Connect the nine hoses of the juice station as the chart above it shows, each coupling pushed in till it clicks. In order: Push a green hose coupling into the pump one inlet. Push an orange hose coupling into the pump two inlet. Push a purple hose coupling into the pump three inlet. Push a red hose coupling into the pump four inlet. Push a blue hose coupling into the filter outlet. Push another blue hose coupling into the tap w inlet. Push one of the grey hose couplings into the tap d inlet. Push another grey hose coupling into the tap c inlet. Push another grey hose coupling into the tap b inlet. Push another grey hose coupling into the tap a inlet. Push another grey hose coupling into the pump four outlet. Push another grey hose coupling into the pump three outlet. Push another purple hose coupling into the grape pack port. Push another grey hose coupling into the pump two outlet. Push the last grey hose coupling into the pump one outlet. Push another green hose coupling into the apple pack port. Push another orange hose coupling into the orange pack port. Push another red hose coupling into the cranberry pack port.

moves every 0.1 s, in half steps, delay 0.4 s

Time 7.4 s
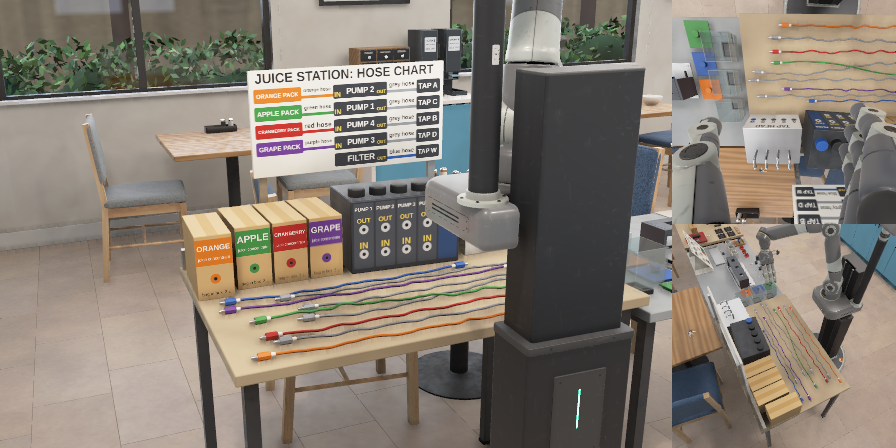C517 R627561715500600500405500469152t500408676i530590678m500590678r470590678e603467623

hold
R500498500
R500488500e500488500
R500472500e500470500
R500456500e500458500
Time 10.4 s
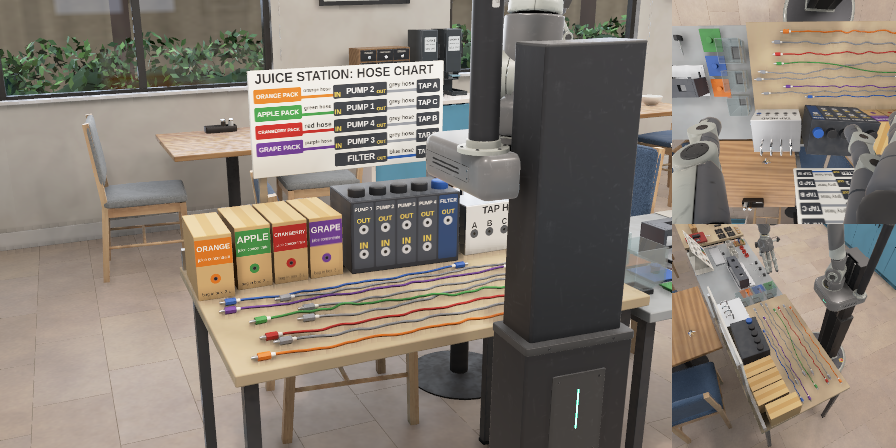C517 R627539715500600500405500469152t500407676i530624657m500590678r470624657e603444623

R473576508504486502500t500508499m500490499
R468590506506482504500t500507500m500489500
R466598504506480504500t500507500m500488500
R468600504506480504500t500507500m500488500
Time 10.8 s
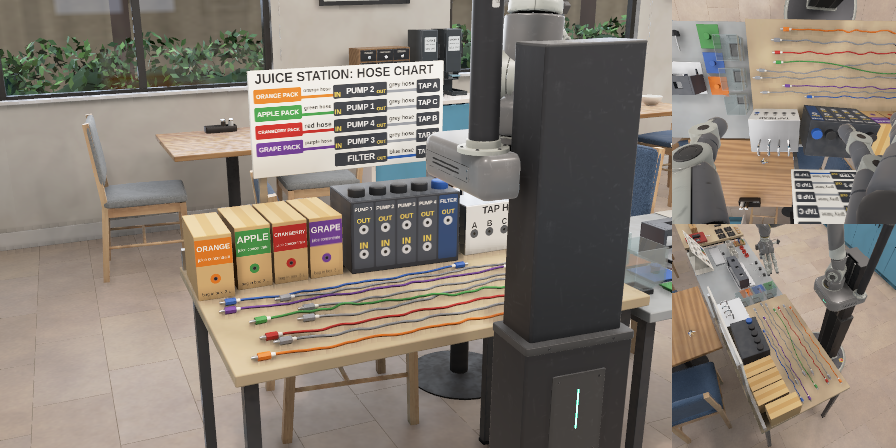C517 R625545715499600501406499465137t500418676i530624657m500578679r470624657e604445624

R466600506506480504500t500507500m500488500
R463600509506478504500t500508500m500488500
R461600509506478506500t500508499m500488500
R461598509506478506500t500509500m500488496
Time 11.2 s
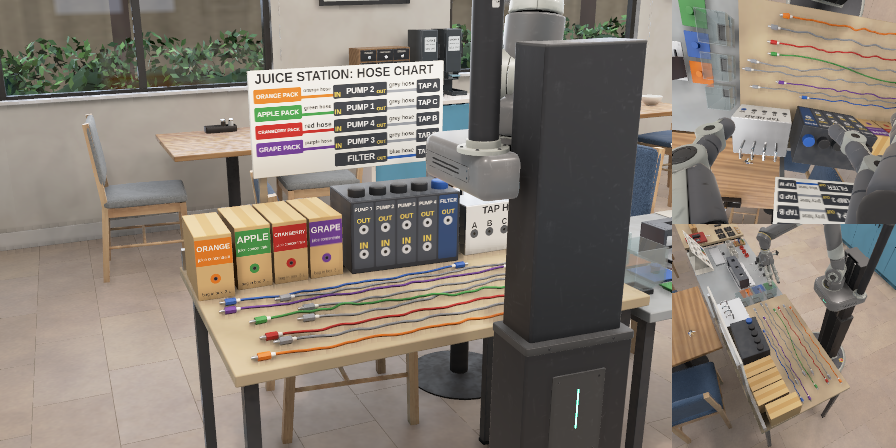C517 R619562717496600503411498455117t500426676i530624657m500567678r470624657e606446629

R461596507506476506500t500509500m500488490
R459596507505474508500t500510500m500487483
R457598507505472508500t500510500m500489487
R457602509505472508500t500510500m500491493
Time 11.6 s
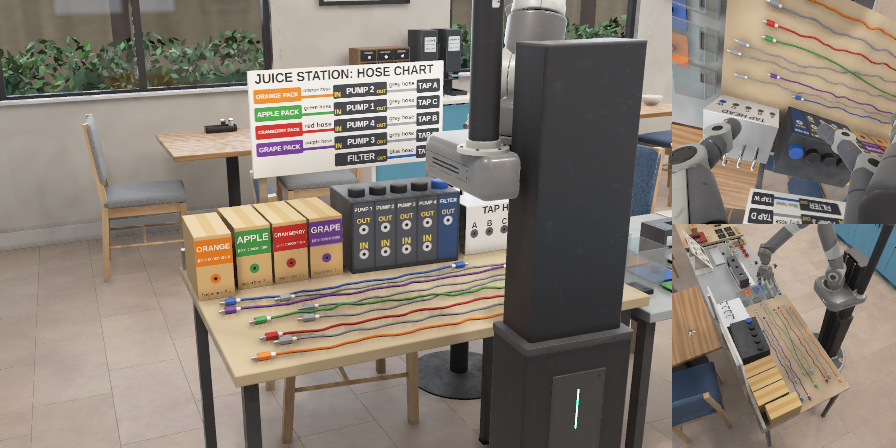C517 R610588719491599505421496439091t500435676i530624657m500550678r470624657e613453644

R455600511505474508500t500511493m500497498
R457596511504476506500t500512488m500497499
R463592511504478506500t500512484
R469592510504482506500t500512488e532580556
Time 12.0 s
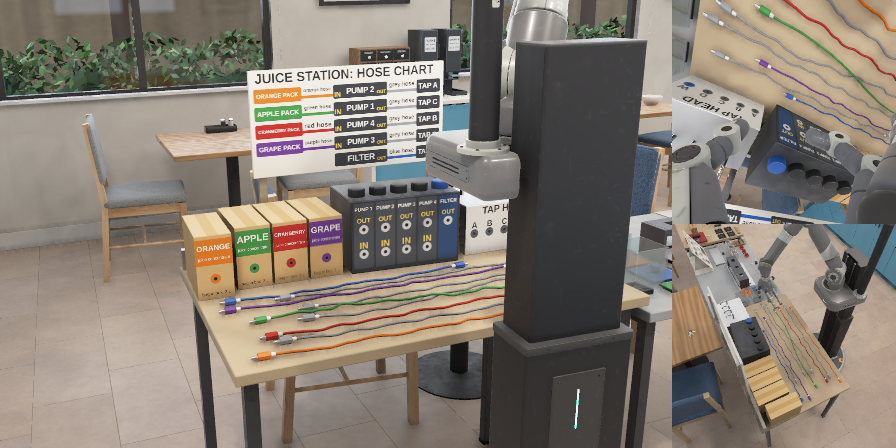C517 R600609721485599505435494424064t500446676i530624657m500533661r470624657e620465659

R475592508504486504500t500508495m500497499
R479590507502490504500t500503503i500497503m500488495r500497503
R482584505502492502500t500496502i500501500m500500501r500501500
R482578503502492502500t500499498i500501500m500503502r500501500
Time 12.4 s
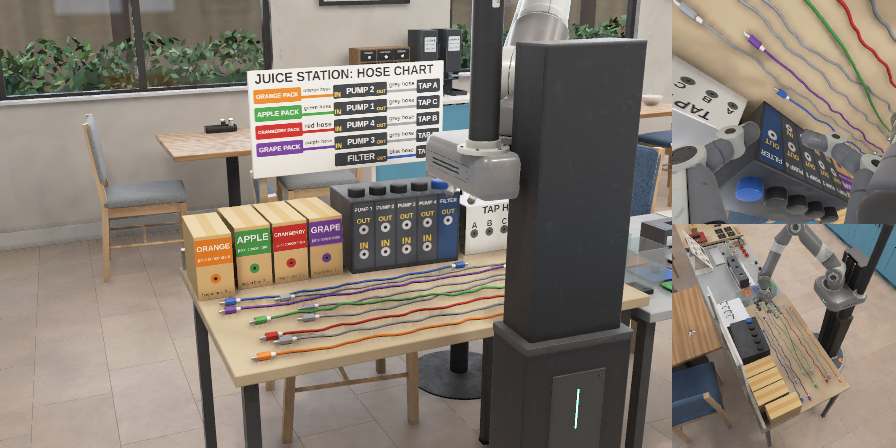C517 R592628723479598504449492415046t500460665i530624657m500530660r470624657e623477671

R484566501502494502500t500501497
R488552501
R492534501502498500500t500503499m500500499
R494520500m500501500
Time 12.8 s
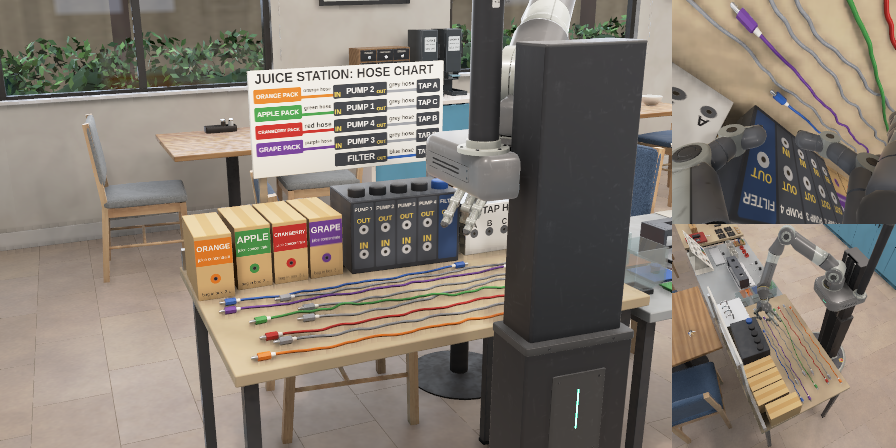C517 R586650724476597503458492410036t500466661i530625657m500525659r470625657e627498684

R498510498
hold
hold
hold
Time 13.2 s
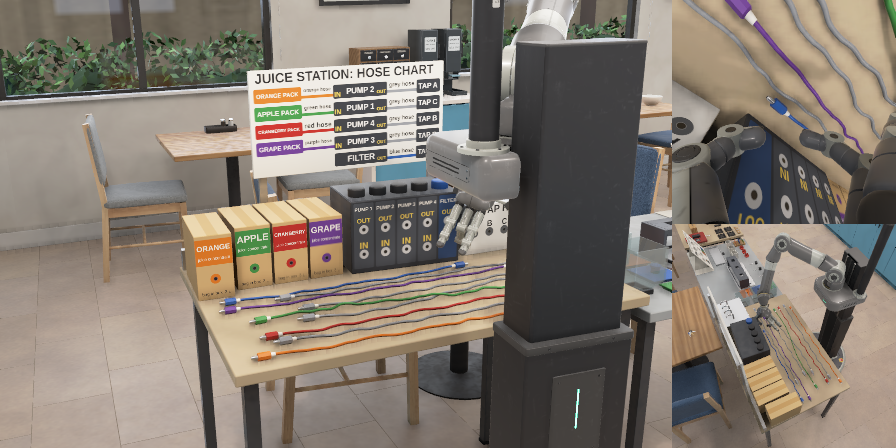C517 R584661725475597503460492409037t500468658i530623658m500528660r470623658e626505687

R498512500
R498528500500502500500
R496548502
R494562504500502500500
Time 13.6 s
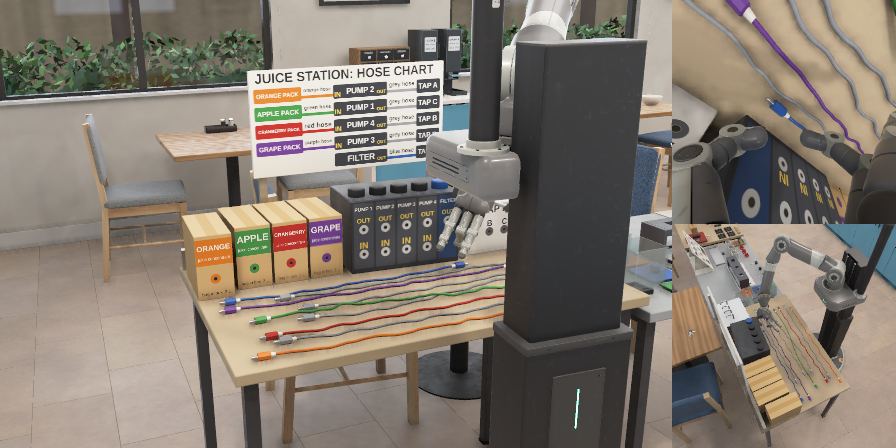C517 R584661724475597503460492409036t500469658i530623658m500529660r470623658e626506688

R494558504500502500500
R496546504500502500500
R498530504
R500518506
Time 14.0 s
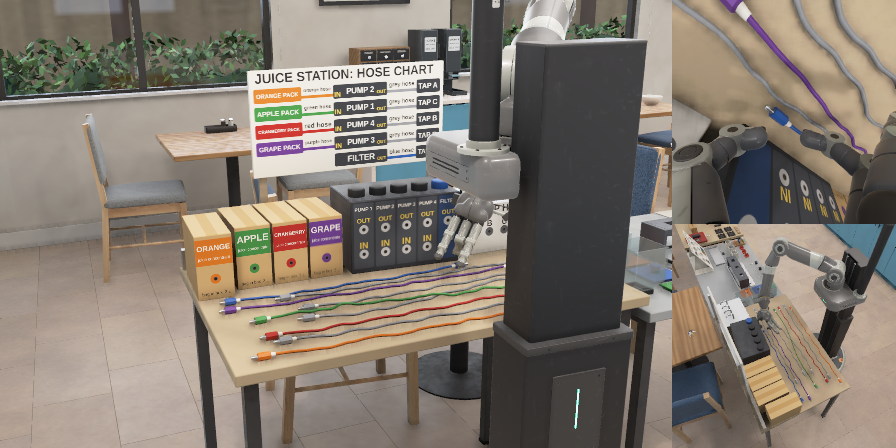C517 R583671725475597503459492409036t500469658i530623658m500529660r470623658e625514691

hold
Rt500503501m500500501
Rt500504501
Rm500500501
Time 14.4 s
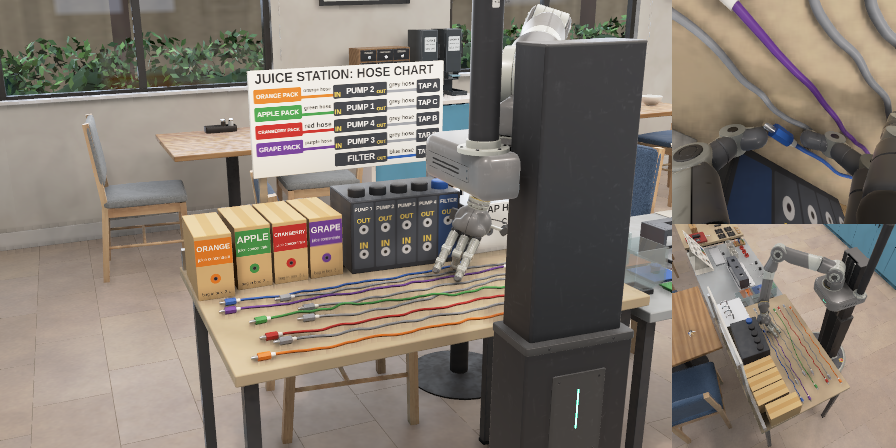C517 R582678726475597503458491410037t500469657i530623658m500529660r470623658e624521693

Rt500503500
hold
Rt500502500m500500501
hold
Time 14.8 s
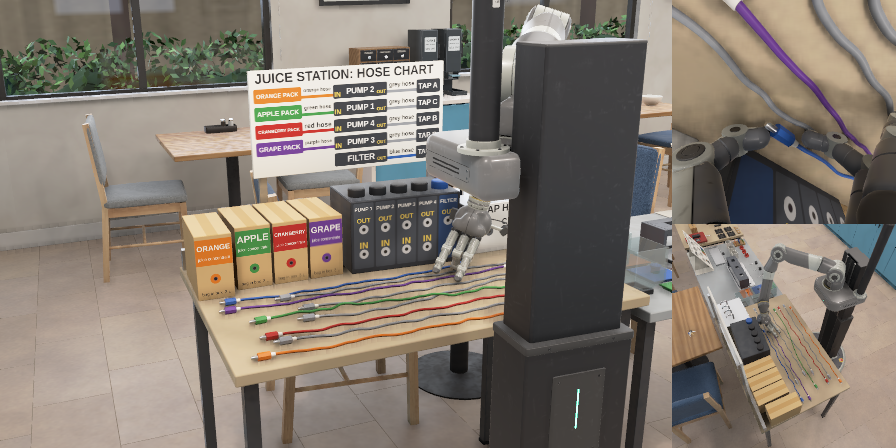C517 R582678726475597503458492409035t500472657i530623658m500531660r470623658e624521693

hold
Rt500502501
Rm500500501
hold
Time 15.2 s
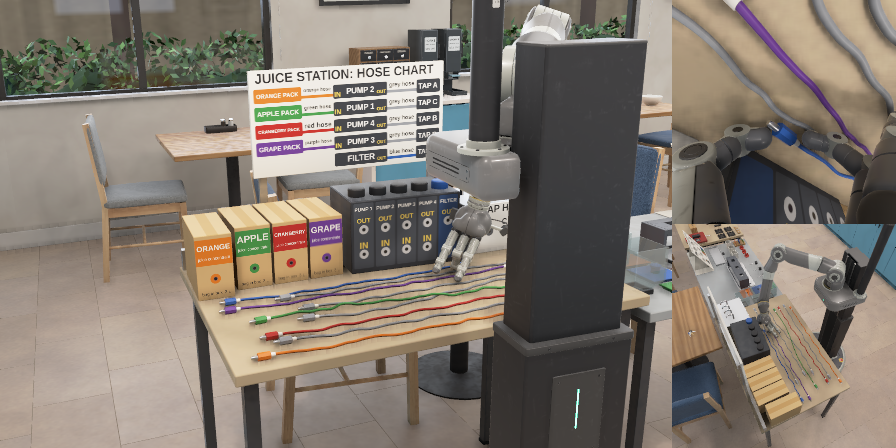C517 R582678726475597503458492409033t500474657i530623658m500531659r470623658e624521693

Rt500501500
R498506500t500501500m500500501
hold
Rt500498500m500498500
